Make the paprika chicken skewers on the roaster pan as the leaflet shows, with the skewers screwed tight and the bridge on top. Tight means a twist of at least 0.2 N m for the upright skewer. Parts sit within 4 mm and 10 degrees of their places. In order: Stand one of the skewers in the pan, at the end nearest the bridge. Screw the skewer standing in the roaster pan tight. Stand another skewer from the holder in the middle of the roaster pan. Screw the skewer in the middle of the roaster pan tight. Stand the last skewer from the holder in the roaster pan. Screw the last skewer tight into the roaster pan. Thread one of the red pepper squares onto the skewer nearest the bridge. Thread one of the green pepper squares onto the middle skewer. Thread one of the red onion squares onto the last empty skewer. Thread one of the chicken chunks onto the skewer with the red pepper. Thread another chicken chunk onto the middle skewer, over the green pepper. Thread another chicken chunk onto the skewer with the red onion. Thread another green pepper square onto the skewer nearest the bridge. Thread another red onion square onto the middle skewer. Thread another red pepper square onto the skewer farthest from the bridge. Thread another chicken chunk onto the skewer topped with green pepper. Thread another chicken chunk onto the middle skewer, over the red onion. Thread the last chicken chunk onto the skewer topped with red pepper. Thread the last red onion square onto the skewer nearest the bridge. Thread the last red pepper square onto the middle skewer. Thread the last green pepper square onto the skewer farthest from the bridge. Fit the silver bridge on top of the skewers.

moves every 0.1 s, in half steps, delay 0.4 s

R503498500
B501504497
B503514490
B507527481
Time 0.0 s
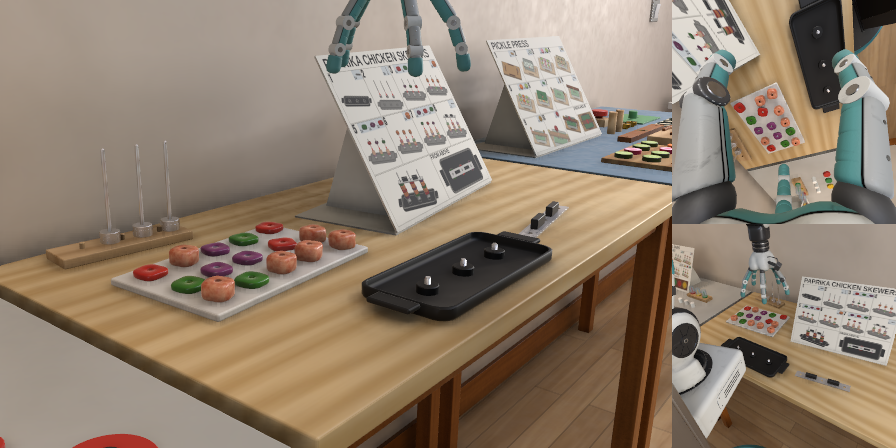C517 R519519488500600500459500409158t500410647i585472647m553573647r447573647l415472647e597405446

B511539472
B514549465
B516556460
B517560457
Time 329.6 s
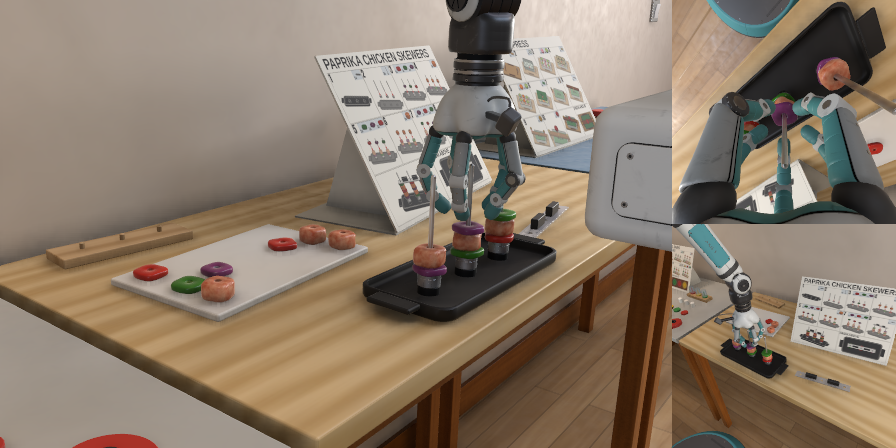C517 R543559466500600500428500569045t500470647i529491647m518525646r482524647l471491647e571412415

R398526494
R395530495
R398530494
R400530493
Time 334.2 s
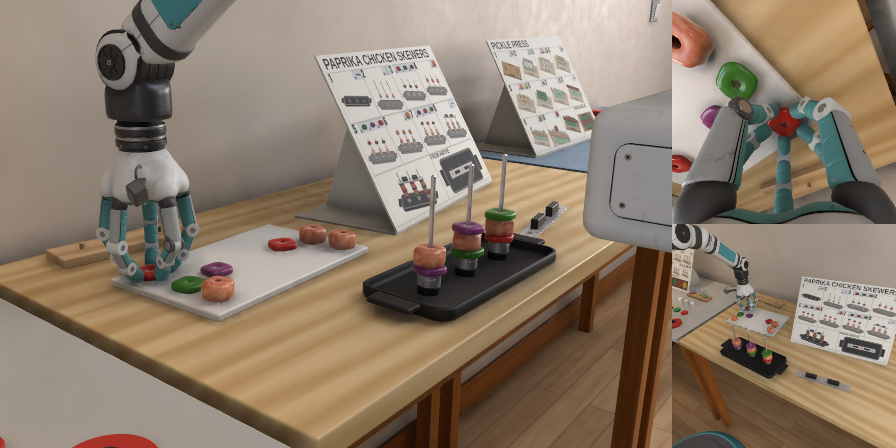C517 R442580461500600500428500569033t500476646i523493646m514520646r485521647l477493646e518463418

R504456500
R502456501
R502464501
R502478501
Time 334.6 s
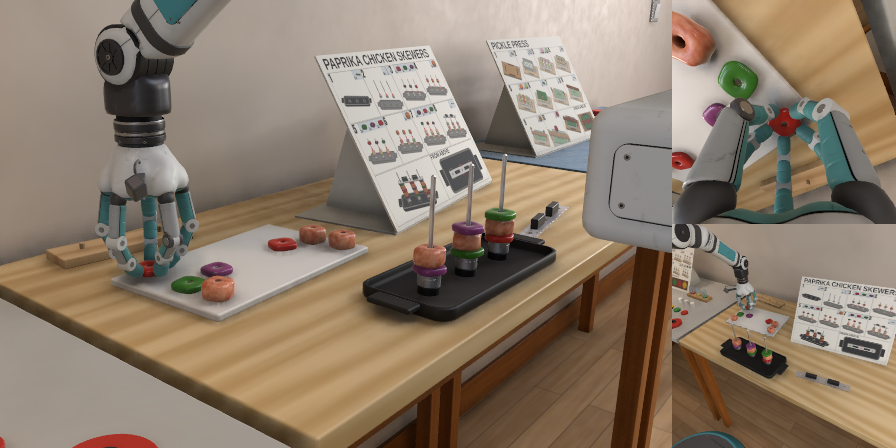C517 R442578461500600500428500569033t500477647i523493646m514520646r485520646l478493646e518462418

hold
hold
R518494498500498500500
R536486496500496500500
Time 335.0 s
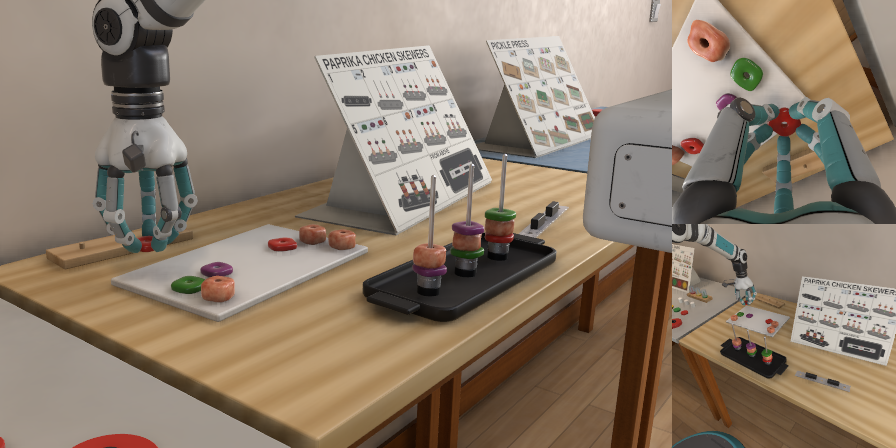C517 R442570461500600500428500569033t500477647i523493646m514520646r485520646l478493646e520457417

R562474493500494500500
R584466491500494500500t500507497i491504496m496494497l505501498
R596462489500492500500
R600462488500492500500
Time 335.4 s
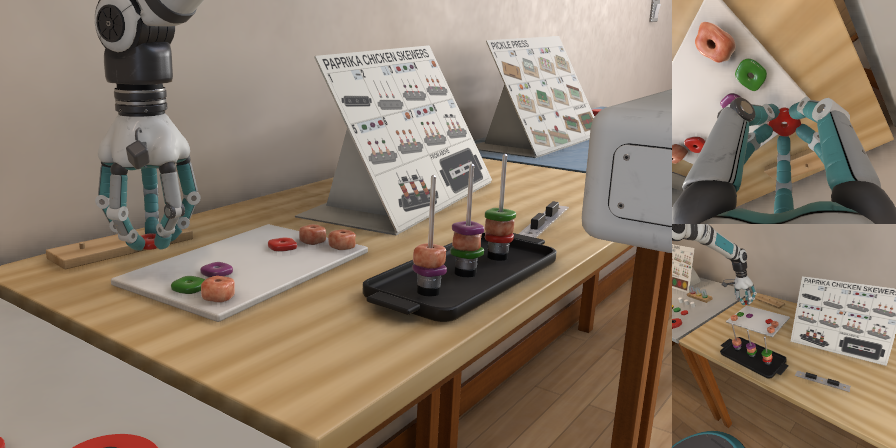C517 R444569460500600500427500568033t500477647i523493646m514520646r485520646l478493646e520455417

R600462488498492499500
R600462488499492497500
R600462488501492498500
R601462487500492500500
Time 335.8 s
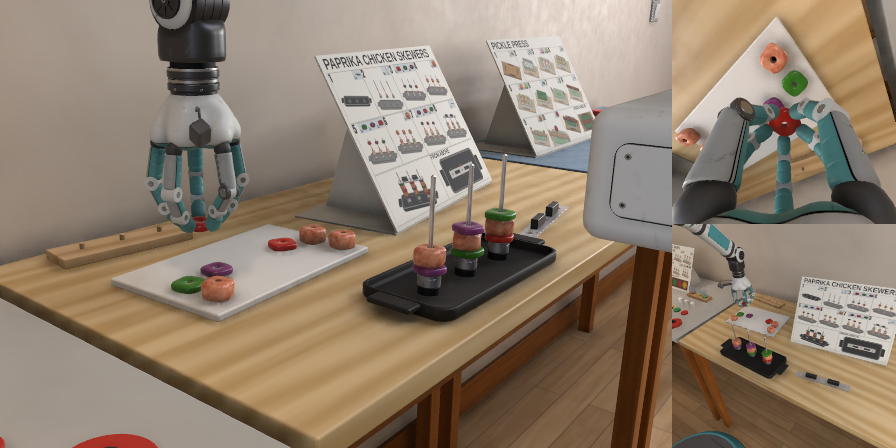C517 R462563458499600501423499564033t500477647i523493646m514520646r485520647l478493646e529440415

R600462488498492499500
R600464488499492497500
R600464488501492498500
R600462488501492498500
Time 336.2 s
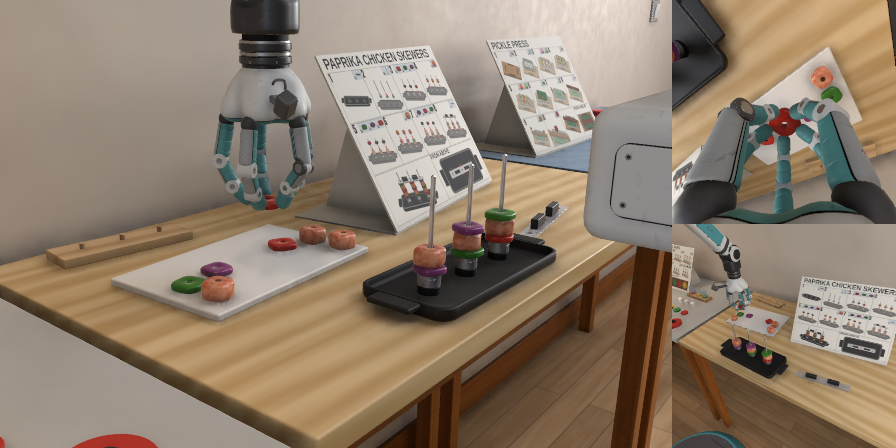C517 R483555456499600501420499560032t500477647i523493646m514520646r485520647l478493646e542425411

R600462488499492497500
R598464490498492499500
R587468490498492499500
R573472493501494498500
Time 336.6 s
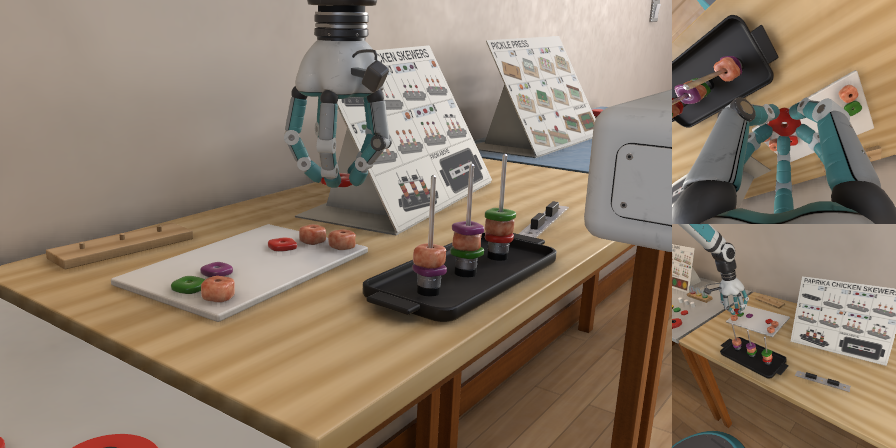C517 R504547453499600501416499555032t500477647i523493646m514520646r485520647l478493646e557413406

R551480495501496498500
R531488497
R514494497
R504498500
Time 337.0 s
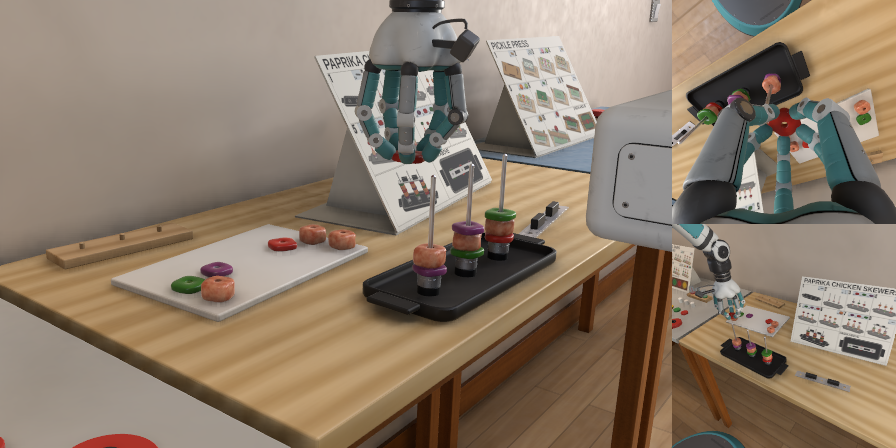C517 R524540450499600500413499549032t500477647i523493646m514520646r485520647l478493646e571406398

hold
hold
hold
Ri491504496m496495498r507492496
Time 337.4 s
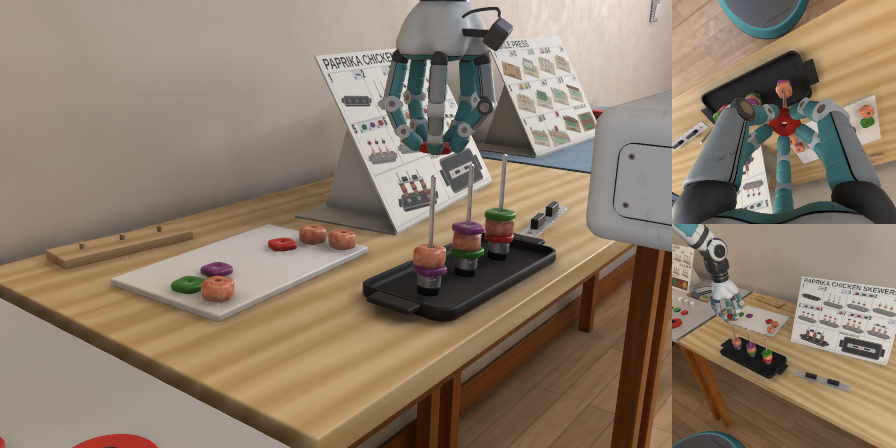C517 R529538450500600500413500548032t500477647i523493646m514520646r485520647l478493646e576404394

hold
hold
R502512501
R502524501
R502528501
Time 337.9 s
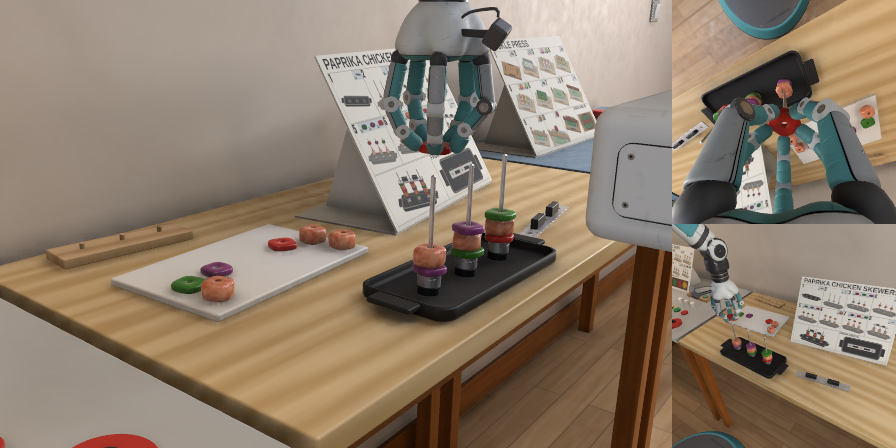C517 R529538450500600500413500548033t500477647i523493647m514520646r485520647l478493646e576404394

R502524501
R503524499
R503526499
R503542499
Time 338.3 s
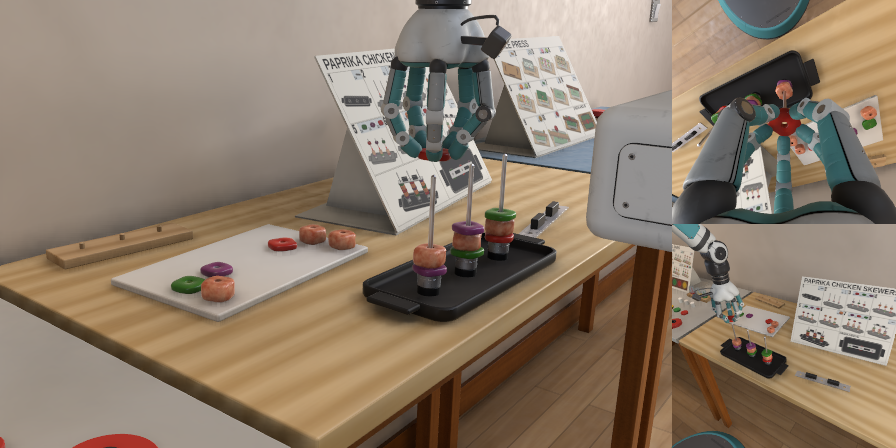C517 R529541450500600500413500548033t500477647i523493647m514520646r485520647l478493646e574405397

R503562499
R502574501
R502574501
R503556499
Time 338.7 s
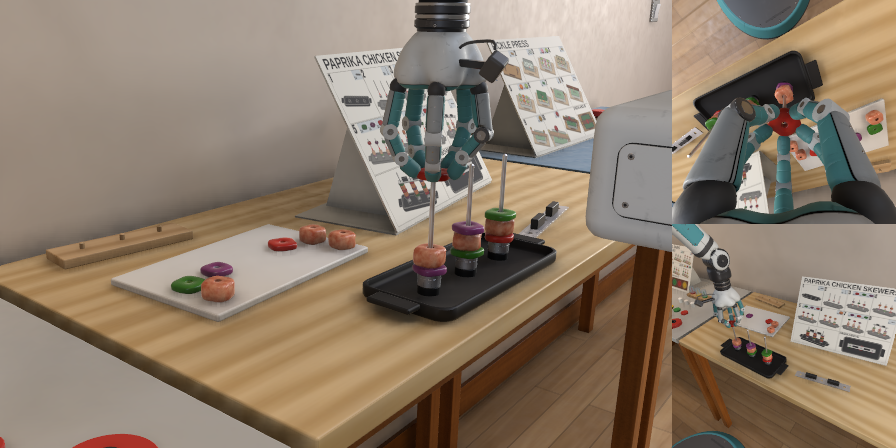C517 R529546450500600500413500548033t500477647i523493647m514520646r485520647l478493646e572406399

R503534499t500505498i493503497m498495499r506494497l504501499
R503514499t500502499i498501499m499498499r502498499l501500499
Rt500499500i501500500m500501500r499500500l499500500
Rr499500500
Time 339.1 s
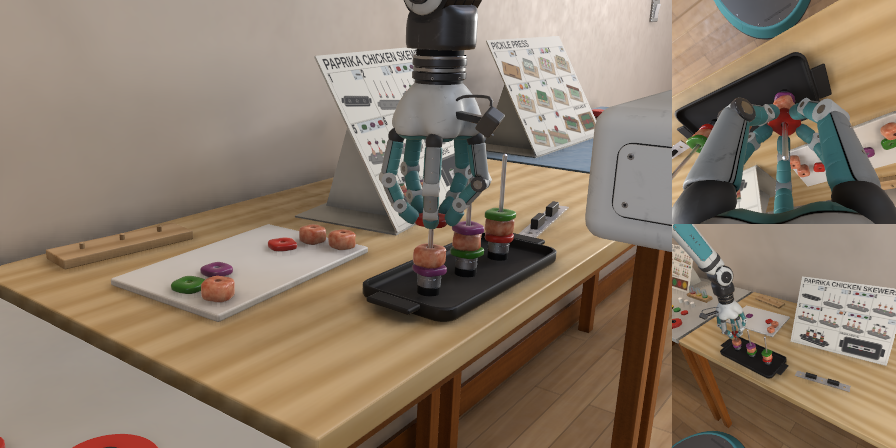C517 R529561450500600500413500548032t500477647i523493647m514520646r485520647l478493646e564412409

Rt500499500i501500500m500501500r500501500
Rt500499500m501501500r500501500l499499500
Rt500497500i503499500m502502500r499503500l497499500
Rt500493499i506498499m504505499r497505499l493497500
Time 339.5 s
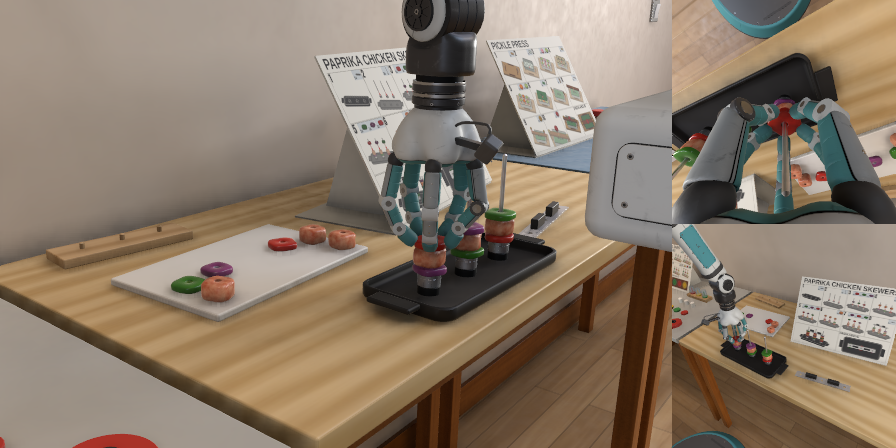C517 R529566450500600500413500548035t500476647i524493647m514521647r484521647l477493646e561414412

Ri505498500m503504500r498504500
Rt500496500m502502500r499502500l496498501
hold
Ri501499500m501500500
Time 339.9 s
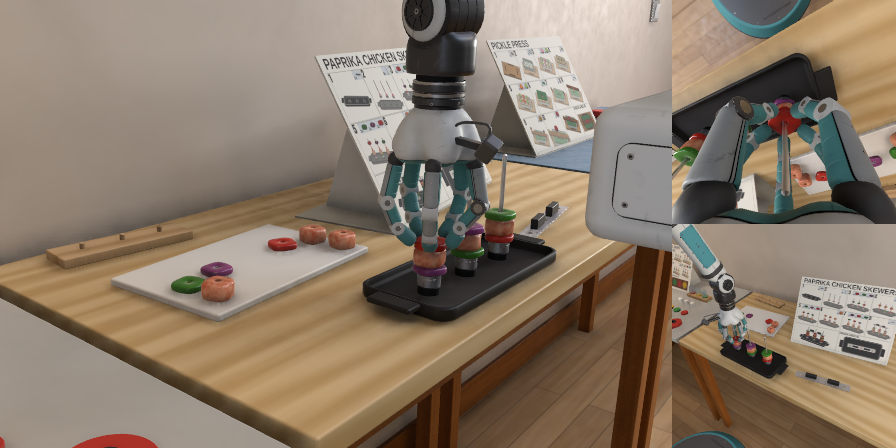C517 R529566450500600500413500548037t500475647i525493647m515522647r483522647l476493646e561414412

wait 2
R503484499
R503464499
R502436501
R501414498t500502500i498500500m499498500r501498500l502501500
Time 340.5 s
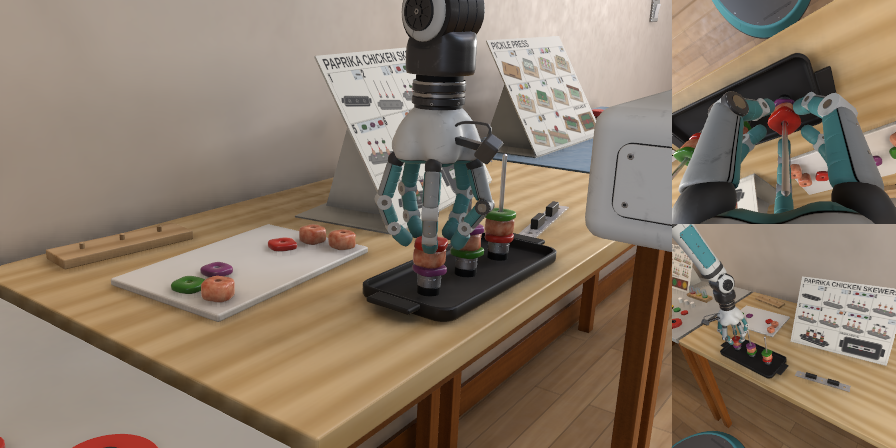C517 R529566450500600500413500548047t500469647i530491647m518526647r482526647l470490647e561414412

R494402498500498500500t500503499i496501499m498497499r503496499l504501499
R482412497t500506498i492503497m495493497r505492497l508503497
R450458496498498499500t500501500i499500500m500499500r500499500l501500500
R419506493498498499500t500499501m501501501
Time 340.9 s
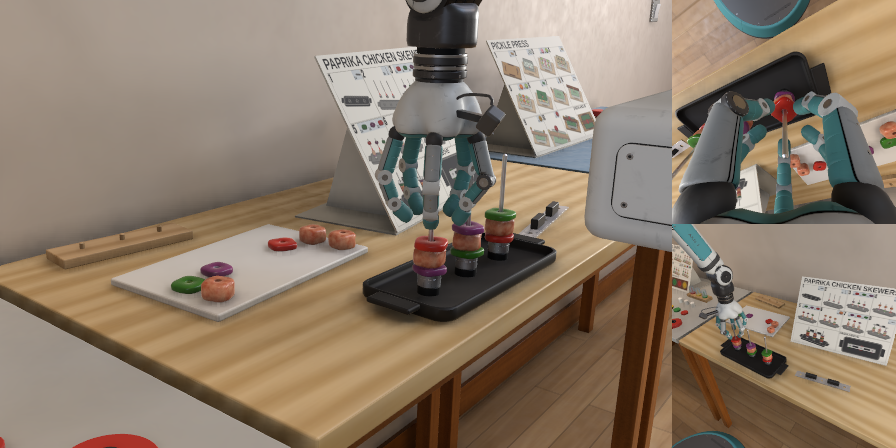C517 R529556450500600500413500548047t500469647i530490647m518526647r482526647l470490647e565411407

R405534492
R403542491500504500500
R406544488499510502500t500499500l499500500
R409544487499514502500i501500500
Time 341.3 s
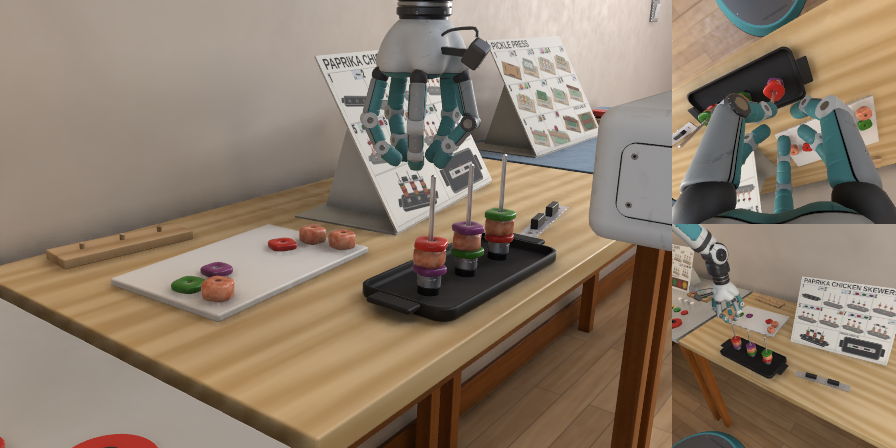C517 R521543449500600500412500547038t500473646i525492645m516521645r484521646l475492646e571406398

R411546488501512503500
R411548488501508503500
R411548488
R412546489499498502500
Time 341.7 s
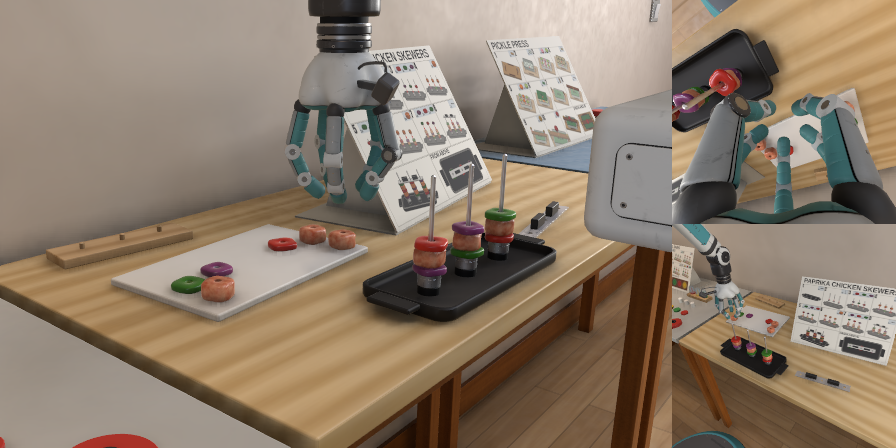C517 R500552447501600500414501551042t500471647i527491646m517523647r483523647l472491647e556413404

R424540491499494502500
R438532494499494502500
R456522497501494503500
R475512497
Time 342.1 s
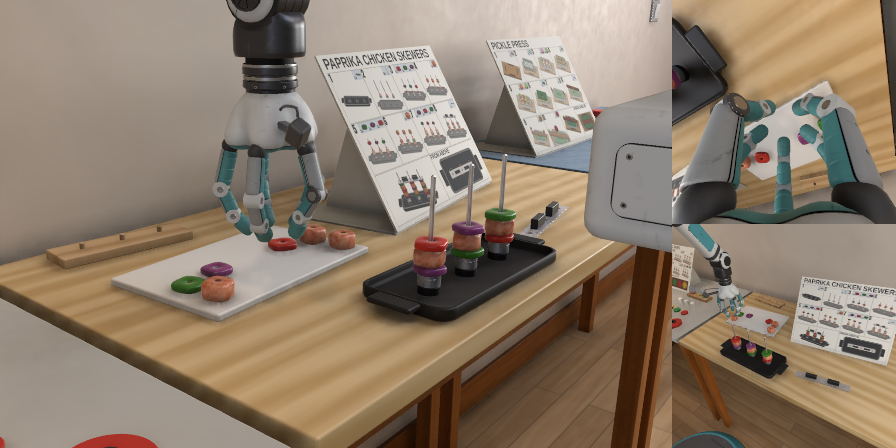C517 R480563444501600500417501555043t500470647i528491646m517524647r483523647l472491646e541424408

R492504499
R500500500
hold
hold
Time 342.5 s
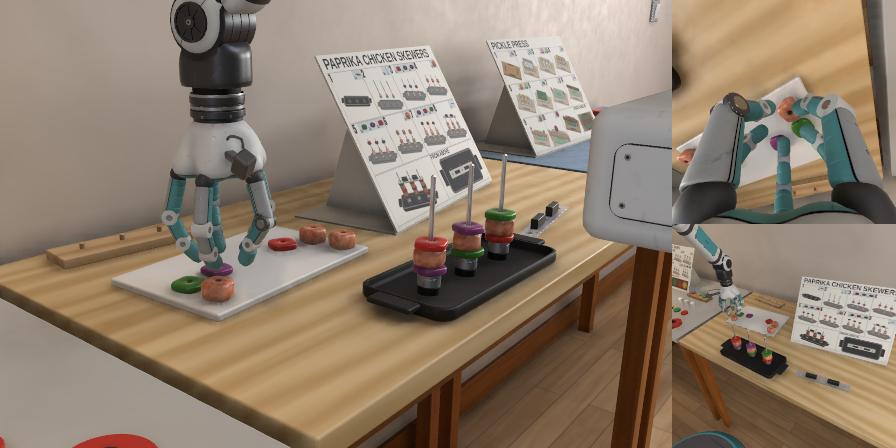C517 R467570443501600500414500551043t500470647i528491646m517524647r483523647l472491646e530434409

hold
R502506501500502500500
R500514500500504500500
R500526500500504500500
R500532500500504500500
R503528499
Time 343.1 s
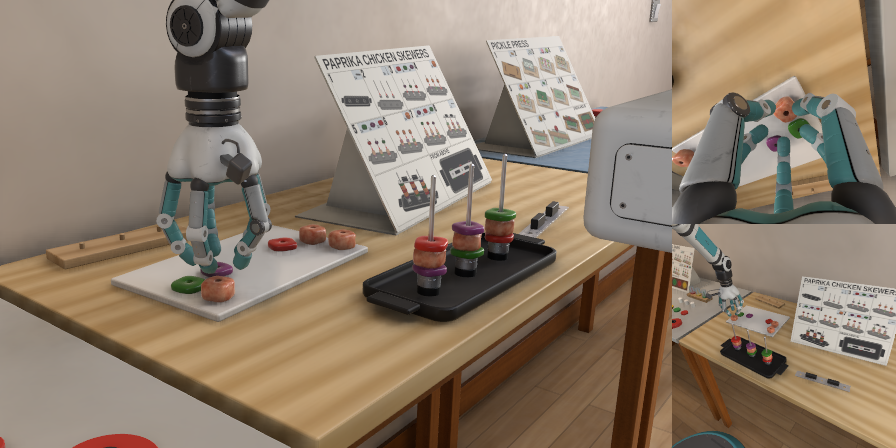C517 R467570443500600500414500551043t500470647i528491646m517524647r483523647l472491646e530434409

R503518499
R504508501
hold
hold
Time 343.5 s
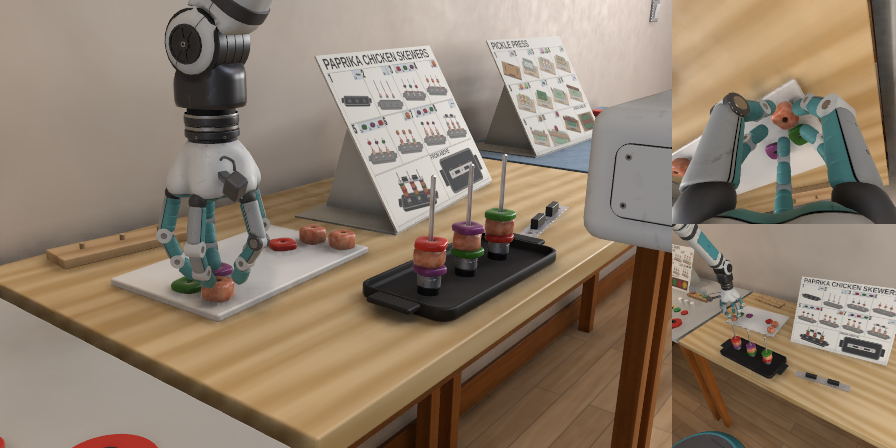C517 R467575443500600500416500554043t500470647i528491646m517524647r483523647l472491646e528438410

Rt500502500i499501500m499499500r502498500l501500500
Rt500506500i496502500m497496500r503496500l505501500
Rr504496500
Rt500506500i496501500m497496500r504495500l505502500
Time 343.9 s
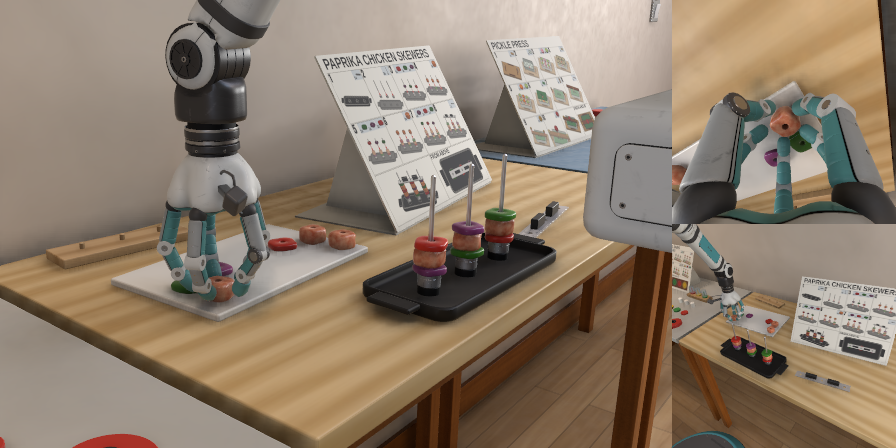C517 R467578443500600500416500554043t500470647i528491646m517524647r483523647l472491646e527439411

Rt500506500i495501500m497496500r504495500l505502500
Rt500501500i499500500m499500500r501499500l505502500
R503498499t500500499r500500499l505502500
Ri500500499m500500499l505502500
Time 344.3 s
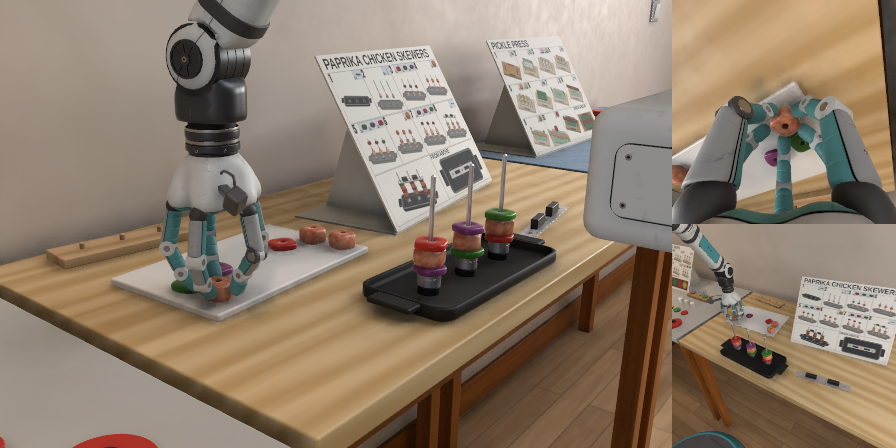C517 R467578443500600500416500554034t500475647i525492647m515521647r485520647l476492647e527439411

Rt500506498i495502498m496495498r505494497l503501498
Rt500509497i490503496m493490496r508490496l507502496
Rt500512495i485504493m491487493r510486493l512504492
R502496501i486504494l512504493
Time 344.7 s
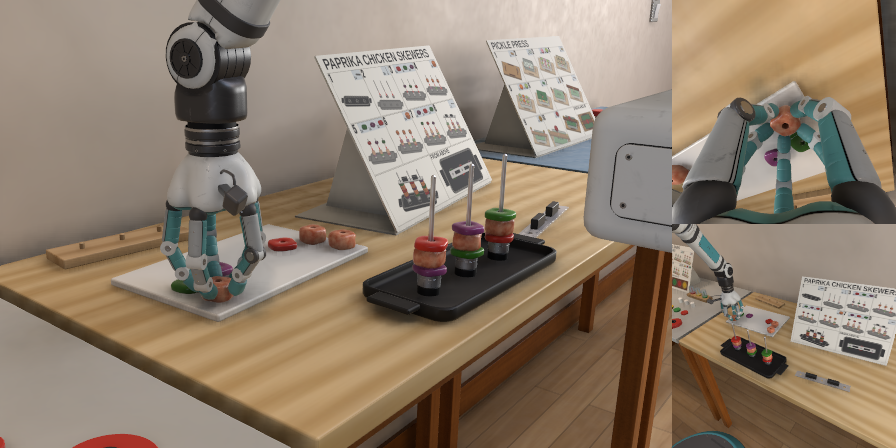C517 R467578443500600500416500554034t500476647i525492647m515521647r486520647l480494647e527439410

R502482501
R502468501r508489493l510503494
R504460501
R504462500
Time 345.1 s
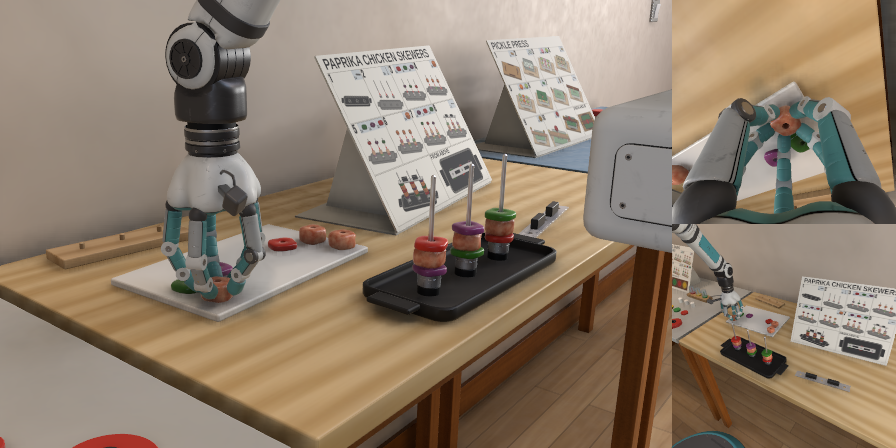C517 R467578443500600500416500554029t500478647i523492646m514519647r487517647l482494646e527439410

R503474499
Ri487505494m491489493l510502495
R502498501
hold
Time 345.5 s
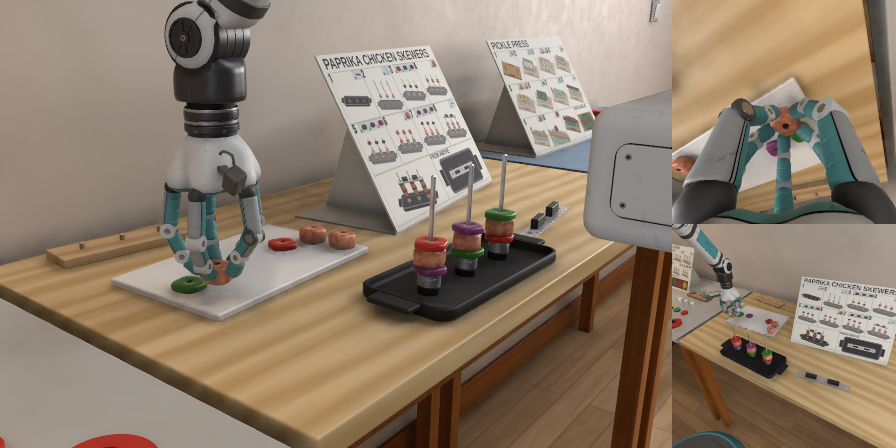C517 R467572443500600500416500554029t500478647i523492647m514519647r487517647l481494646e529436409

R506496502
R517492506499498502500
R532486512499494502500
R556476523500490500500
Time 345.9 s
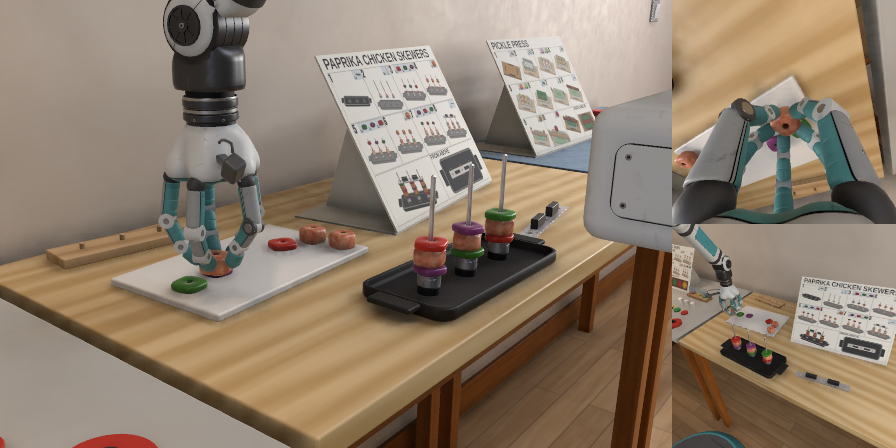C517 R467570443500600500416500554029t500478647i523492646m514519647r487517647l481494646e530434409

R575468532500488500500t500511495r509489493l510501496
R589462537500488500500
R592460539500490500500
R592460541501492498500
